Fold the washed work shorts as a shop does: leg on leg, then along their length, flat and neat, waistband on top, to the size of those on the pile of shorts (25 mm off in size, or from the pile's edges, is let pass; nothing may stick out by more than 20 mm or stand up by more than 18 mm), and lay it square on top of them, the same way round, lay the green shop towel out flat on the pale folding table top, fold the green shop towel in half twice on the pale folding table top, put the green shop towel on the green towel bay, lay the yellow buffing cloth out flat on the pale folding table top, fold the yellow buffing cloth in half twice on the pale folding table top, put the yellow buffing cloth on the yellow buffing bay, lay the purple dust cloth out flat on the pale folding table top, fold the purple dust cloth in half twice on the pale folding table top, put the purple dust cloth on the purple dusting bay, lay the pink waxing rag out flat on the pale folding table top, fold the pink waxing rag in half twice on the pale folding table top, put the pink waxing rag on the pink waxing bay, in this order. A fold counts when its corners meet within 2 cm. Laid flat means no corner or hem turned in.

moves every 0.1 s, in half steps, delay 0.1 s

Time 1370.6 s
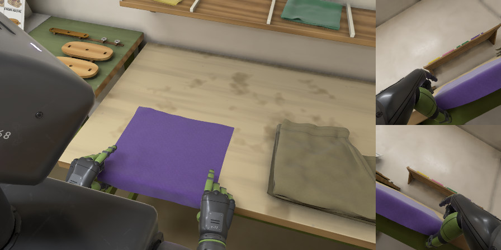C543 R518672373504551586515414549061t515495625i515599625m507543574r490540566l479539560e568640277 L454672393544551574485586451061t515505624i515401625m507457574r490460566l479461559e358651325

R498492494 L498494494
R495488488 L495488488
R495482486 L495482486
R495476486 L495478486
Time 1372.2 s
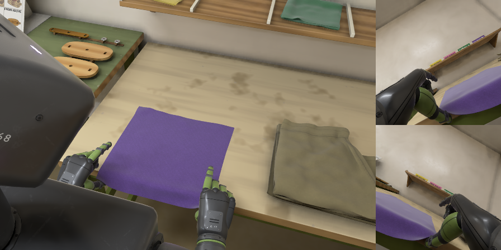C543 R516664369504550586515414549061t515495625i515599625m507543574r490540566l479539560e571637275 L453664388544551574485586451061t515505624i515401625m507457574r490460566l479461559e354648323

R500506500496500500500t500511500i500488500 L502502498496500500500t500488500i500512500
R500512498492500500500 L502508498492502500500
R500514498490500502500t500509500i500489500 L502510498490502500500t500490500i500511500
R498512500490500502500t500509500i500489500 L500510500488500503500t500490500i500512500
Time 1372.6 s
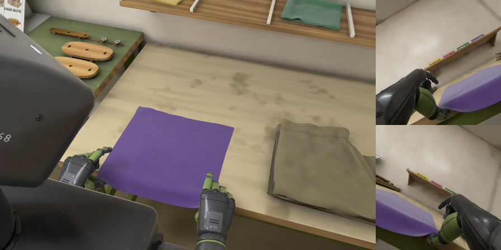C543 R516666368504554584516417553044t515505625i515587625m507543574r490540566l479539560e571637275 L453666387544554571484583447044t515494625i515413625m507457574r490460566l479461559e354648323

R498506500492500502500t500510500i500488500 L500506500t500489500i500512500
R500500500t500509500i500490500 Lt500490500i500506500
Rt500508500i500495500 Lt500497500
Rt500501499i500496499 L498500500t500499499i501506499m500500499l500500499
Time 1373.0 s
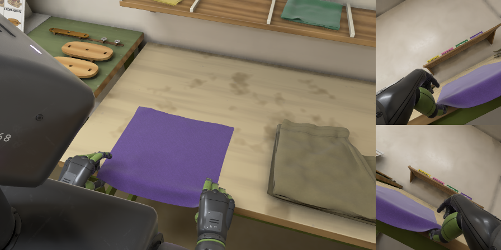C543 R516667368503557582517419556029t515515625i515575626m507543574r490540566l479539560e571636275 L453667387544557570483581444028t515483625i515423625m507457574r490460566l479461559e354648323

Rt500501500i500499500 Lt500498500i500503500m499500500l500500501
Rt500501500i500497500 Lt500497500i500503500l499500500
Rt500506499i500493499m500500498r500500499l500500498 Lt500492499i500506499m500500498r500500498l500500498
Rt500503500i500497500m499500500r500499500l500499500 Lt500498500i500503500m500499500r500500501l500500499
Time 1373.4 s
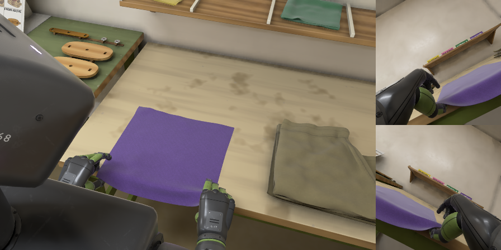C543 R516667368503557582517419556023t515519625i515570625m507543573r490540566l479539559e571636275 L453667387544557570483581444022t515480624i515428625m506457574r490460565l478461559e354648323

Ri500504500r500500501 Li500498500r500500501l501500501
Rr500500501l500500501
Rm500500501 Lm500500501l500500501
Lt500501500
